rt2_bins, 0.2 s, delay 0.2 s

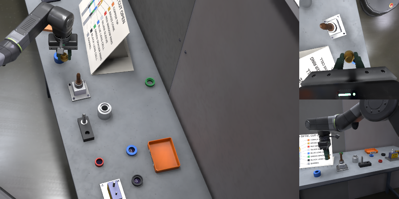R 527 476 128, 0 0 -100, -100 8 0, 30. Camera 510 -647 1582, 19 51 -84, 98 -18 12

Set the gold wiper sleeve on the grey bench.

0 127 129 110 127 129 116 207
